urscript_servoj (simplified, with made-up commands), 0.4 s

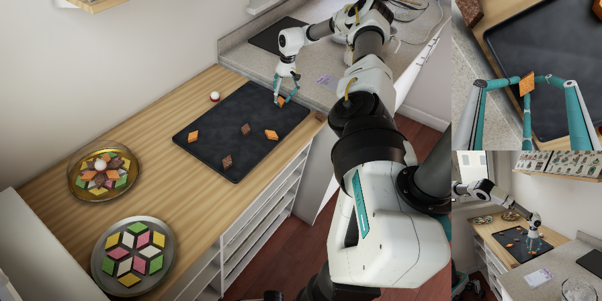R joints 49 107 -103 62 -48 53 116, 136 -824 24, 0 1 -100, 100 5 0, 36, tips 0 -23 199, 21 12 199, -22 14 199. Torso joints 441. Base. Camera 243 302 915, 8 -66 -74, -99 -12 0
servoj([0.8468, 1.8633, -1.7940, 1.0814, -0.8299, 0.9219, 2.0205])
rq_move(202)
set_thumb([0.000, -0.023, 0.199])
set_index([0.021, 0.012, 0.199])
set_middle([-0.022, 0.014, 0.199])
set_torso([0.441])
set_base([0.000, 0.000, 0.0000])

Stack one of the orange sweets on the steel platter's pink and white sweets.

servoj([0.8067, 1.9610, -1.6336, 1.2252, -0.9474, 0.9758, 2.0637])
rq_move(224)
set_thumb([0.000, -0.016, 0.197])
set_index([0.013, 0.007, 0.197])
set_middle([-0.013, 0.008, 0.197])
set_torso([0.440])
set_base([0.000, 0.000, -0.0002])
